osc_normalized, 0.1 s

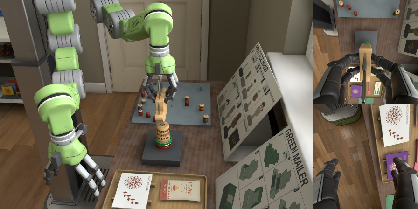R 200 -564 134, 0 1 -100, 98 -20 -1, 126, tips 18 -74 147, 18 74 147, -18 74 147, -18 -74 147. L 401 -259 228, 0 0 -100, 100 -1 0, 19, tips 19 16 146, 18 -19 146, -18 -18 146, -18 17 146. Base. Camera 533 -1164 771, -14 84 -53, 99 13 -5

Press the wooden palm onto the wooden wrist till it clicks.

[0.000, 0.000, 0.000, 0.000, 0.000, 0.000, -1.00, 0.000, 0.000, 0.000, 0.000, 0.000, 0.000, 0.000, 0.000, 0.000, 0.000, 0.000, 0.000, 0.003, 0.002, -0.011, 0.000, 0.000, 0.000, 0.93, 0.000, 0.000, 0.000, 0.000, 0.000, 0.000, 0.000, 0.000, 0.000, 0.000, 0.000, 0.000, 0.000, 0.000, 0.000]
